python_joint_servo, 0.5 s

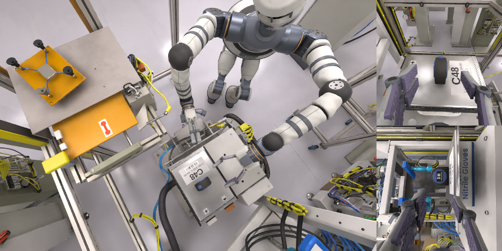R joints 149 16 1 114 -39 88 82, 578 -174 116, 91 42 -1, -1 0 -100, 45. L joints 147 11 54 67 -65 -11 7, 707 -41 192, 63 -58 -52, -68 -74 0, 75. Torso joints 187. Camera 753 -206 899, -29 -2 -96, -22 97 5
right.servo_j([2.600, 0.287, 0.025, 1.997, -0.689, 1.539, 1.428])
right.gripper.move(0.045)
left.servo_j([2.564, 0.199, 0.944, 1.174, -1.141, -0.196, 0.129])
left.gripper.move(0.075)
torso.move(0.187)

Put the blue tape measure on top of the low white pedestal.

right.servo_j([2.691, 0.388, 0.073, 2.070, -0.747, 1.508, 1.328])
left.servo_j([2.740, 0.171, 0.799, 1.268, -0.963, -0.110, 0.092])
torso.move(0.142)
